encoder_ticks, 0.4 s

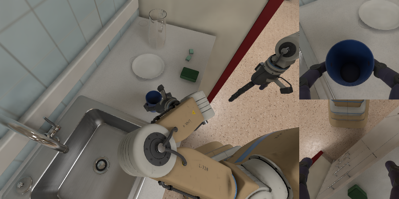R joints 141 -13 -93 80 -83 50 95, 284 19 1117, 0 0 -100, 0 100 0, 126, tips 0 -74 146, 0 74 147. L joints -39 133 49 140 -71 -26 -81, 436 356 1026, 69 16 -71, 24 -97 1, 63, tips 0 42 146, 0 -38 146. Torso joints 468. Camera 125 495 1636, 46 -17 -87, -37 -93 -1
3655,1898,991,2957,1098,2616,3127,126,0,-74,146,0,74,147,1607,3557,2600,3640,1236,1755,1129,63,0,42,146,0,-38,146,468

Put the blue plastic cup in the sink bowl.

3656,1898,990,2956,1097,2617,3125,126,0,-74,146,0,74,147,1805,3399,2404,3653,1245,1763,1010,49,0,29,145,0,-20,143,468
